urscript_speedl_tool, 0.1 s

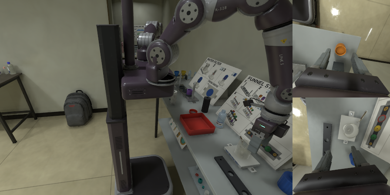R 411 392 379, 0 100 0, 88 0 48, 62. L 130 459 1407, 0 100 0, -15 0 99, 66. Base. Camera 533, 0 46 89, 100 0 0

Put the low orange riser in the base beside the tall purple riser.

speedl(in_tool([0.000, 0.000, 0.000, 0.00, 0.00, 0.00]), a=5) # right
rq_move(88) # right
speedl(in_tool([0.000, 0.000, 0.000, 0.00, 0.00, 0.00]), a=5) # left
rq_move(75) # left
set_base([0.000, 0.000, 0.00])
